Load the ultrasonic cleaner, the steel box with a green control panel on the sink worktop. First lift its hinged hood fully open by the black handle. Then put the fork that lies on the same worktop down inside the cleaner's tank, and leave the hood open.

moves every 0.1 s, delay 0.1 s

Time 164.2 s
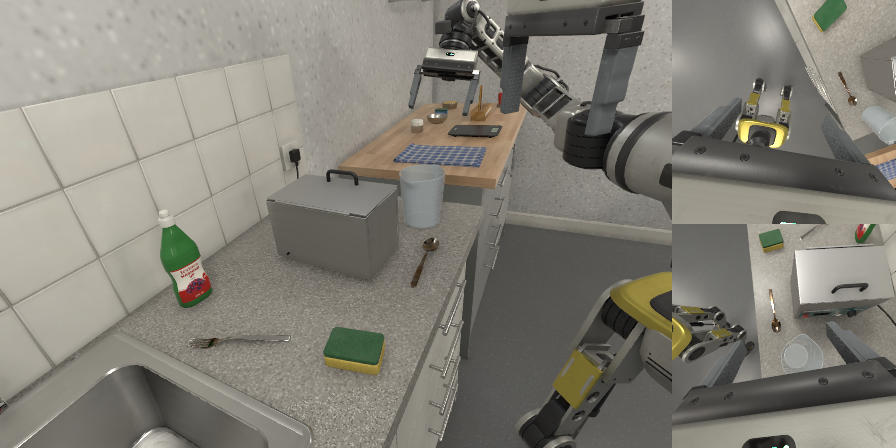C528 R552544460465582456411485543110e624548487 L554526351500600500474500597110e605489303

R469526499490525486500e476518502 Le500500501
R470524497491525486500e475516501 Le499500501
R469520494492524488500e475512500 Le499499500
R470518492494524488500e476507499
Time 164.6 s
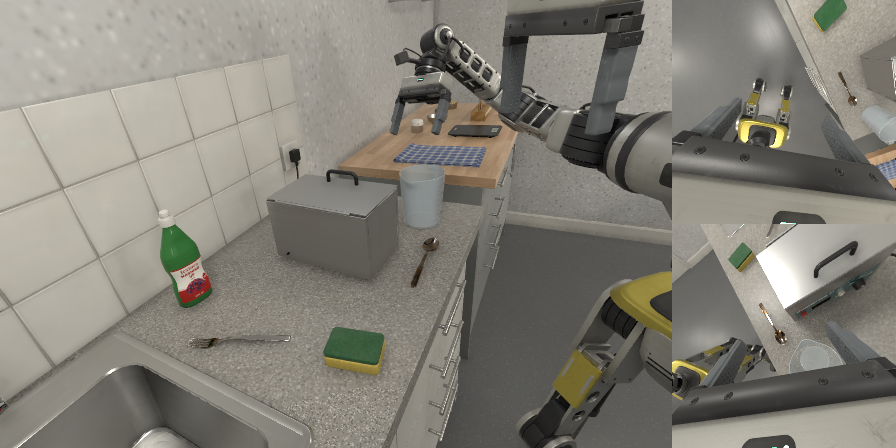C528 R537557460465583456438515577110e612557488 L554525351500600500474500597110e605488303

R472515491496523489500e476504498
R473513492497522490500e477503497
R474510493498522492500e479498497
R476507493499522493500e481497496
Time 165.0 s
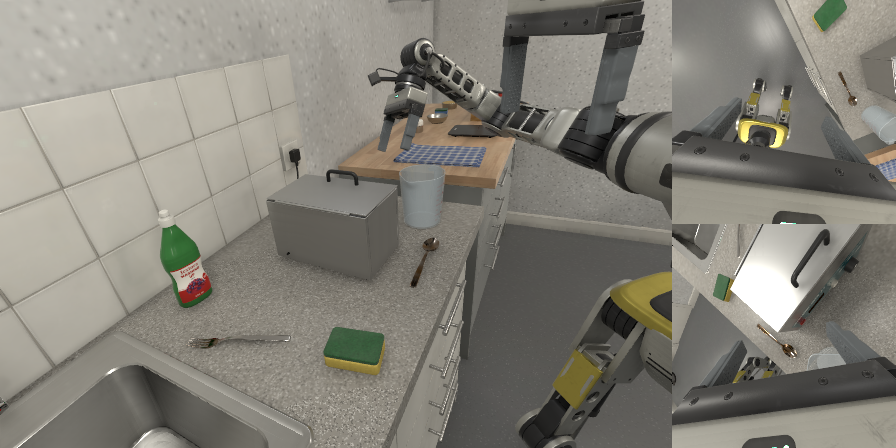C528 R526563456465586462468527591110e602559487 L554525351500600500474500597110e605489303

R478505494500522494500e481495496
R479502496501521496500e485493496
R482501498501520498500e487491497
R484499499501519499500e489491497
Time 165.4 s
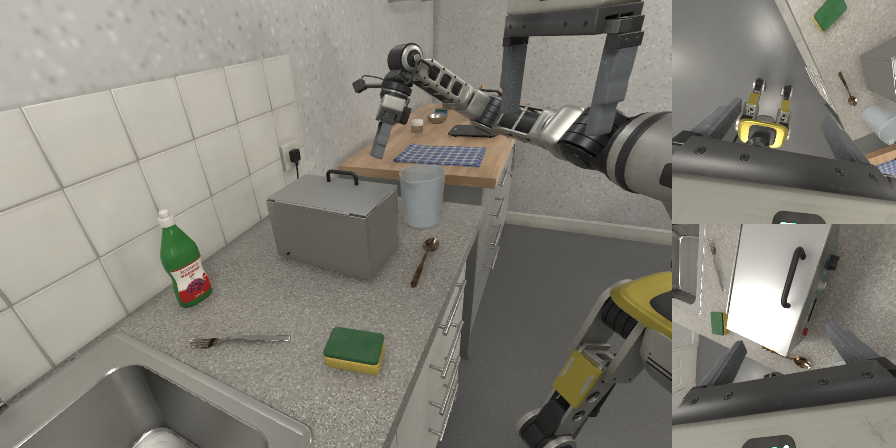C528 R515565454462589474502529596110e593557486 L553526351500600500474500597110e605489303

R486498500502518499500e490490497
R487496502502516500500e491490497
R488496503501515501500
R490496503501514502500
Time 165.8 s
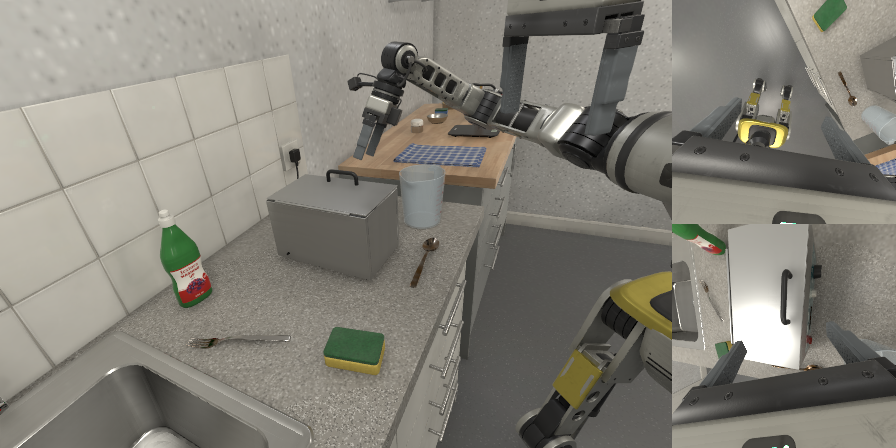C528 R508564454458590489531526591110e589552484 L554525351500600500474500597110e605489303

R492496504501512502500
R494496504501510502500e496495498
R495496504501508501500e497495498
R496497502501506501500e498496499
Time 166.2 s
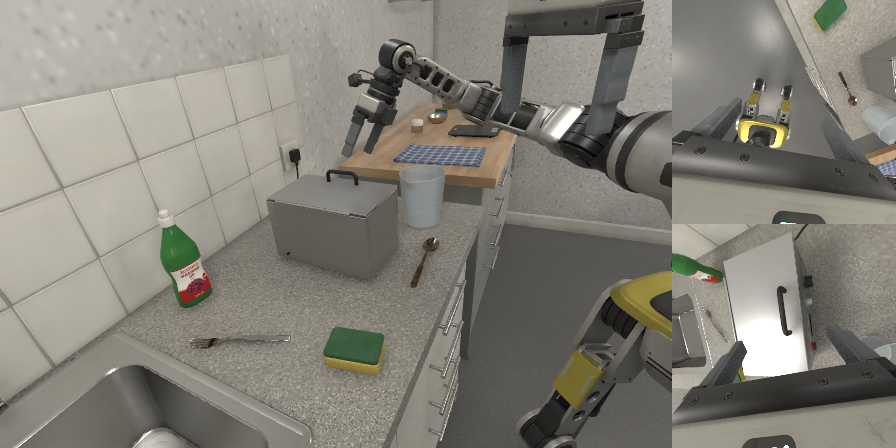C528 R505563456454589497545526585110e587550483 L554525351500600500474500597110e605488303

R498498502501505501500e499498499
R499499501500503501500e500499499
Re502496500 Le500501500
hold
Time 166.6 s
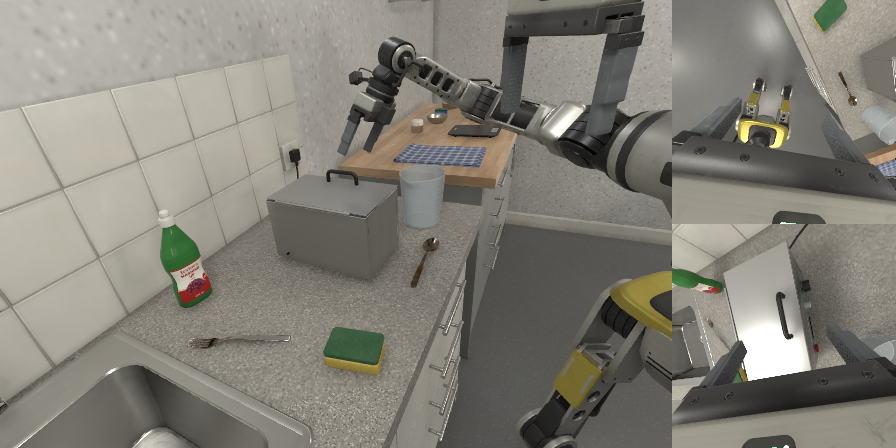C528 R504562456453588501551526582110e586549483 L554526351500600500474500597110e605488303

hold
R500500500
R500501500500500500479
R497505500
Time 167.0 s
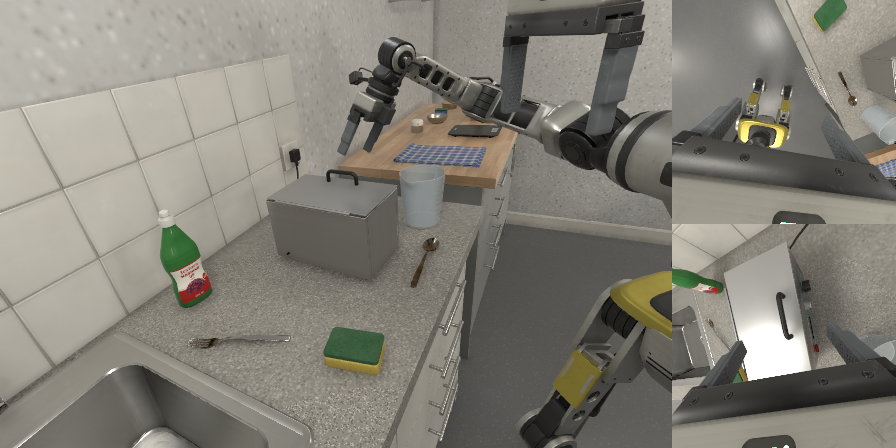C528 R504562456453588501551526582110e586548483 L554526351500600500474500597110e605488303

R493511501500500500460
R489518501500500500460
R486523501500500500460
R488522501
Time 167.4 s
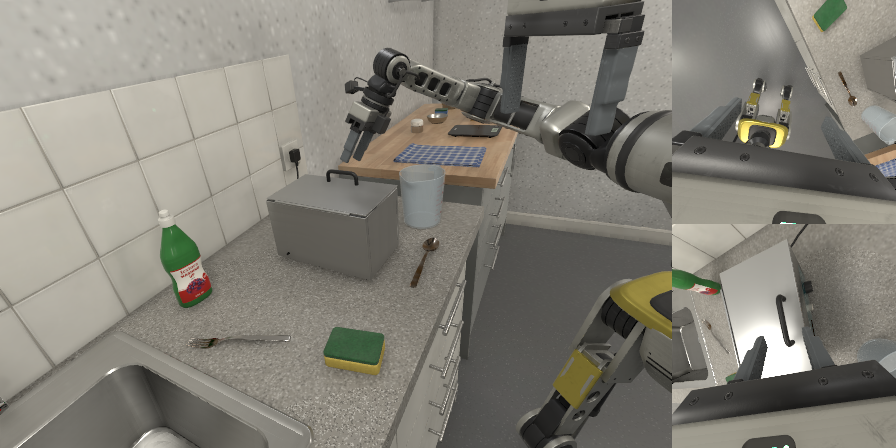C528 R501566457453588501551526582049e586548483 L554526351500600500474500597110e605488303

R491518500
R493513500
R495508500
R497505500
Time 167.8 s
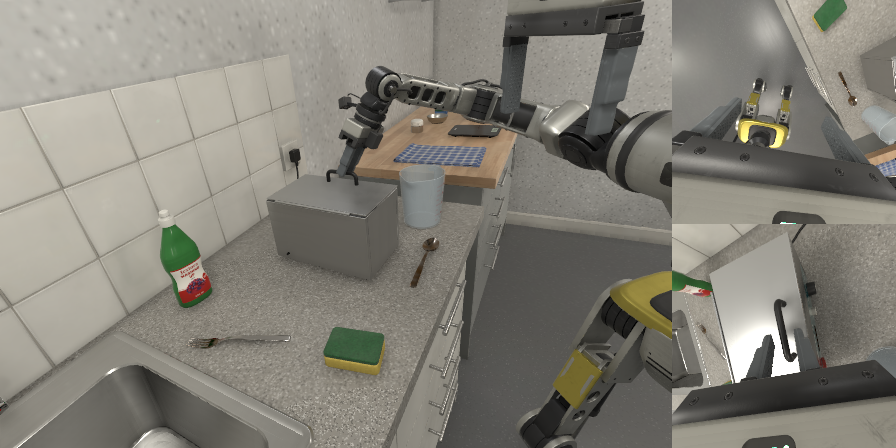C528 R496575457453588501551526582028e585548483 L554526351500600500474500597110e605488303

R498503500500500500497
R499502500
hold
hold
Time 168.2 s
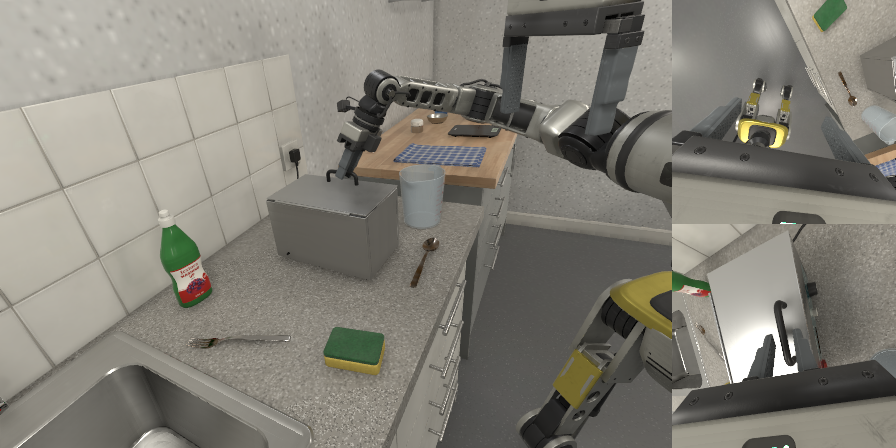C528 R495576457453588501551526582025e585548483 L554526351500600500474500597110e605488303

R500500500500500500483
hold
hold
R500499500
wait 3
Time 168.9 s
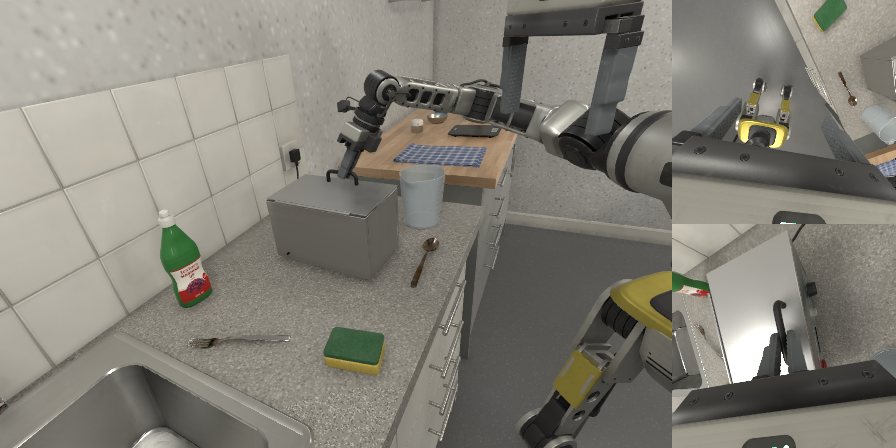C528 R495576457453588502551526582010e585548483 L554526351500600500474500597110e605488303

hold
hold
R500498500
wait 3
R499493499501500499500
R498486497503500498500
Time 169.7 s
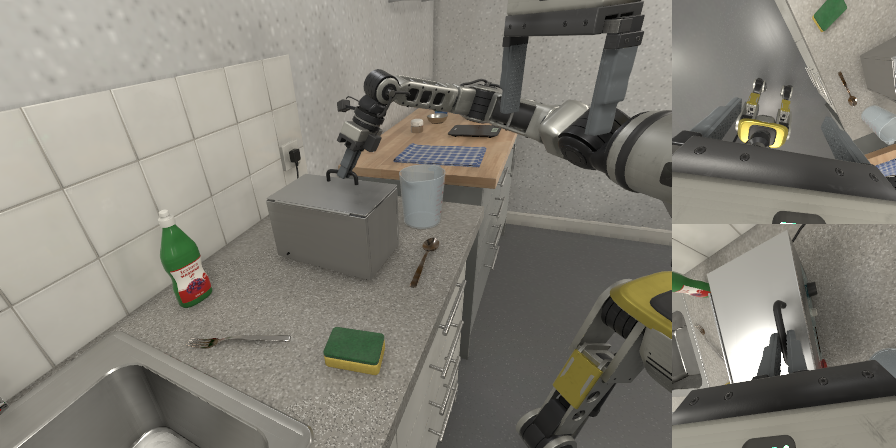C528 R495576457453588502551526582010e585548483 L554526351500600500474500597110e605488303

R496479494505499498500e486485492
R494473491506499497500
R491470486507499496500
R489468481507499495500
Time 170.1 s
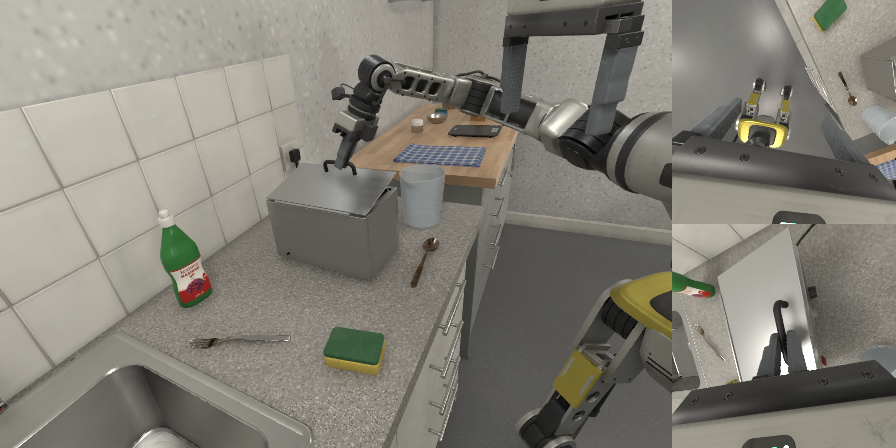C528 R494568455457590508552518583010e579541479 L554526351500600500474500597110e605489303

R486471478507499495500
R485474475508499495500
R483479473508499496500
R482483471508499496500
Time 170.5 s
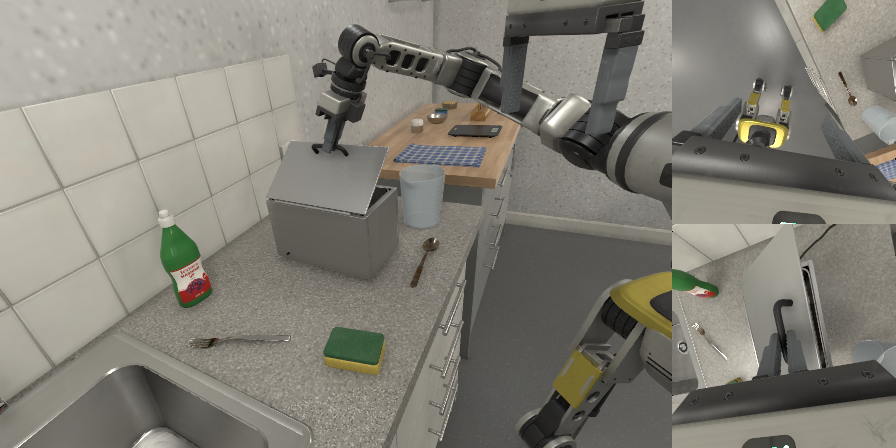C528 R488555446464592519554503584010e568526468 L554525351500600500474500597110e605489303

R481488469508499495500
R480492468508499495500
R480497467507499495500
R480501469507499495500
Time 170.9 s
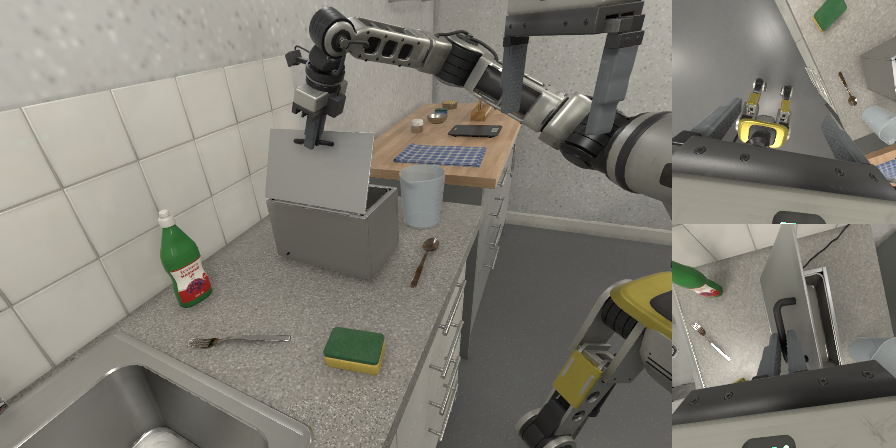C528 R480548433471591531554489584010e557518449 L554525351500600500474500597110e605489303

R483504473506499495500
R487505478505499496500
R491505485503498497500
R495504490502498498500
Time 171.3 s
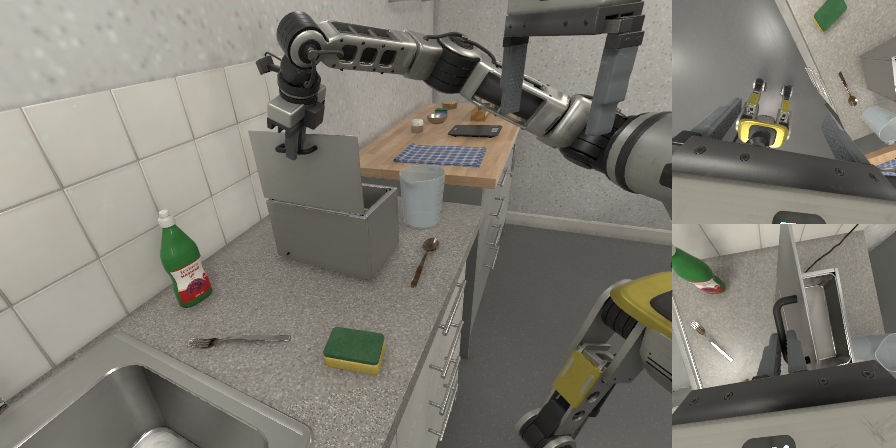C528 R473549421477589540553477582010e549517430 L553526351500600500474500597110e605489303

R497503494501499499500
R498503495
hold
R500501499
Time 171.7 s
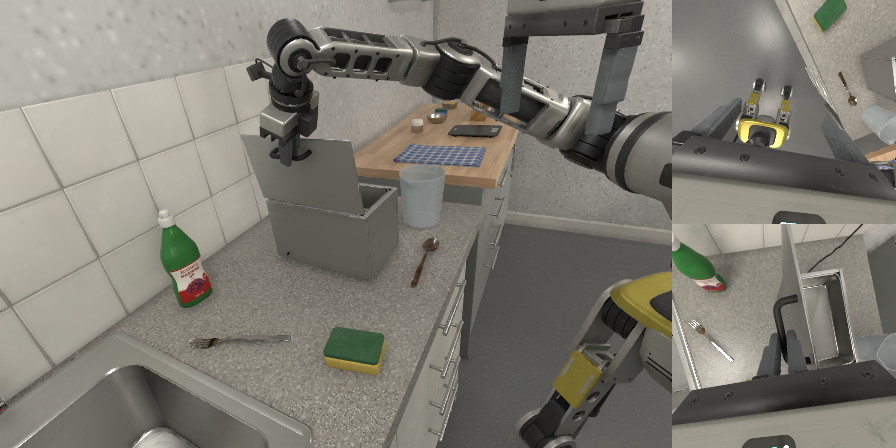C528 R471550418478588542552474582010e547519424 L554526351500600500474500597110e605489303

hold
hold
R501501500500499499511
hold
R500500500
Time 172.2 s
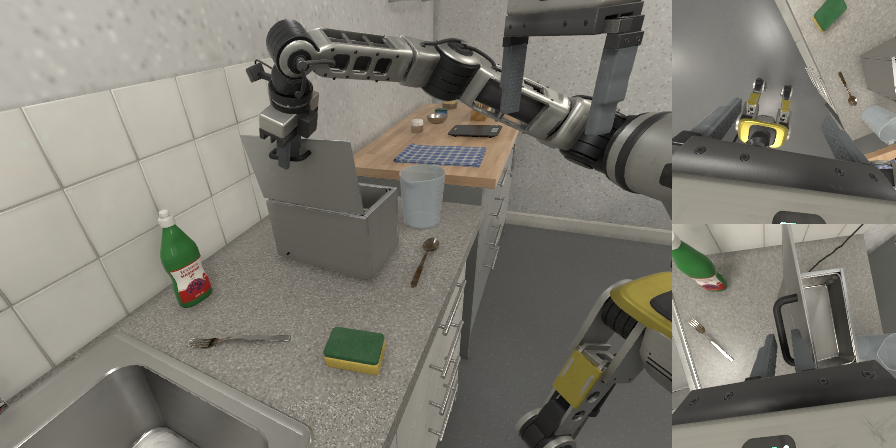C528 R471551418478588542551474582021e547519424 L554526351500600500474500597110e605489303

hold
R501496498
R502490496
R504482489499499501500
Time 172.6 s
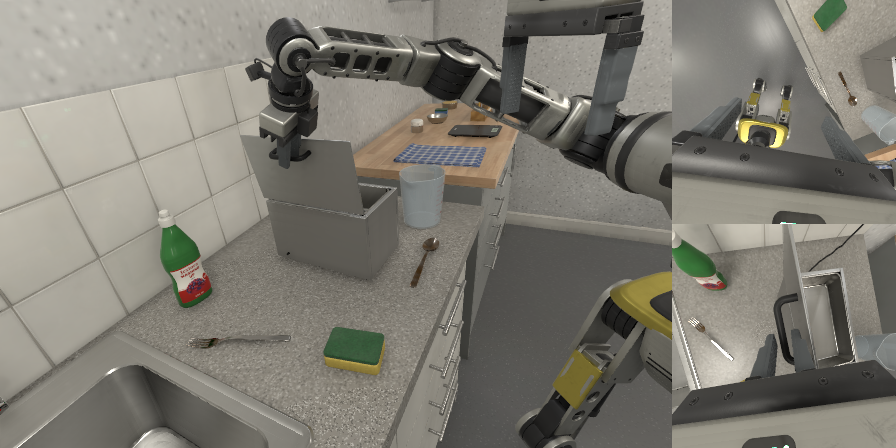C528 R471550417478588542551474582021e547519424 L554526351500600500474500597110e605489303

R504475481499497502500
R501478471499495503500
R494493461499492505500
R487510458499491505500
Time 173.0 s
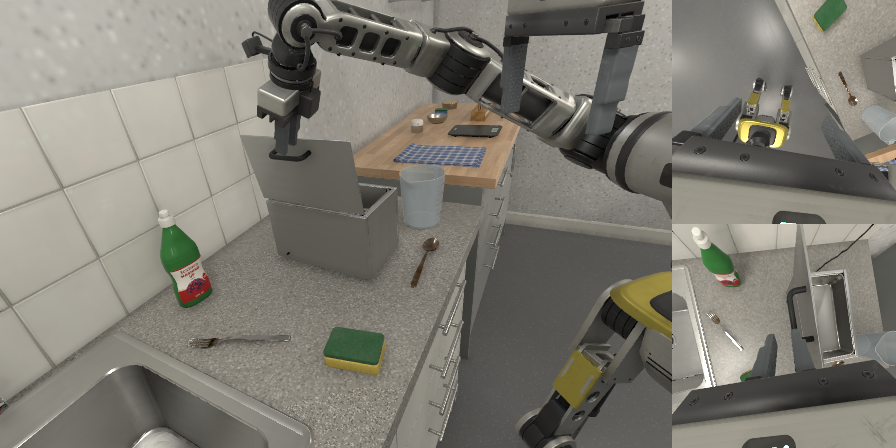C528 R472541409474588539548476585021e548515418 L554525351500600500474500597110e605489303

R483525462499491505500
R481533468499491505503e493510490
R480537473500491504500
R480540477500491504503
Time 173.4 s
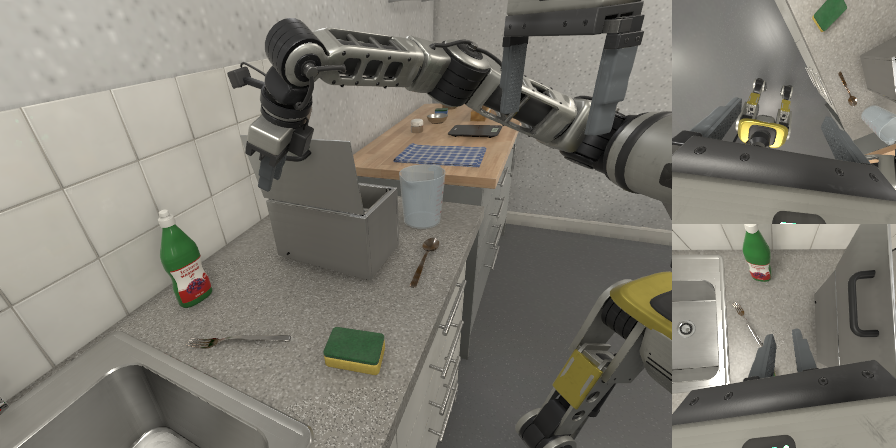C528 R464552391461586533536481591024e546519411 L554526351500600500474500597110e605489303

R480542479500490504500
R480542482500491504504
R480542483500491505500
R480543484500491505504
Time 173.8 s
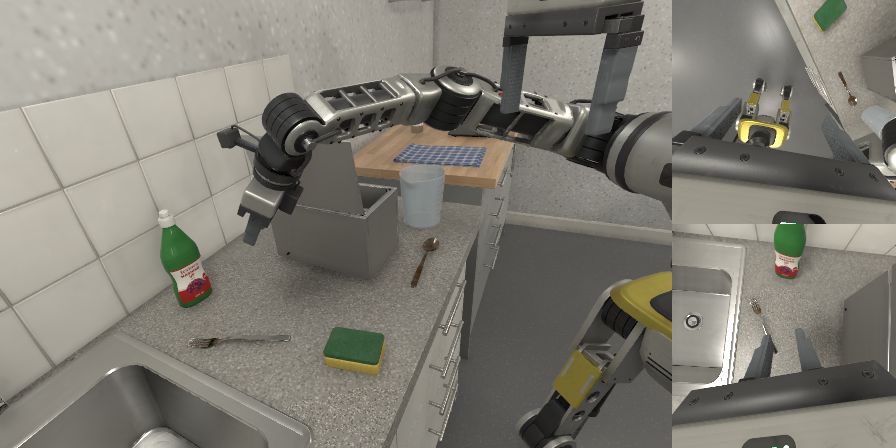C528 R456571382452583527524482595031e542528408 L554526351500600500474500597110e605489303

R481543485499491505500
R481543487499491506500
R482544489499491506500
R485544492499491506500
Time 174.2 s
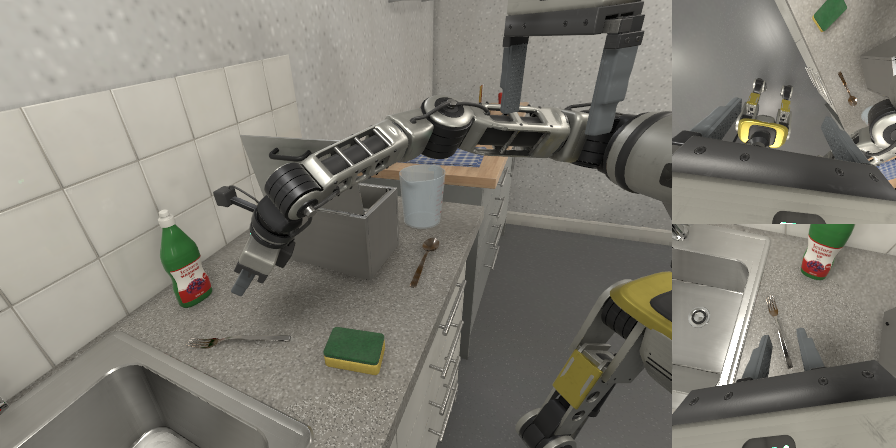C528 R448588376443580521513484598035e539539405 L554526351500600500474500597110e605489303

R489540497499492506500
R493532501499495505500
R497522503
R499513502500499500500
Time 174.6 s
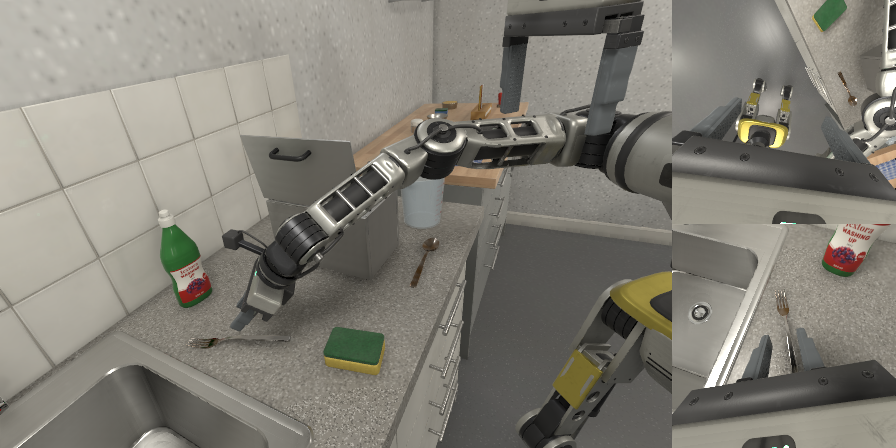C528 R443607374435575513503486599035e538548406 L554526351500600500474500597110e605489303

R499505501
hold
hold
R498507501500500500495
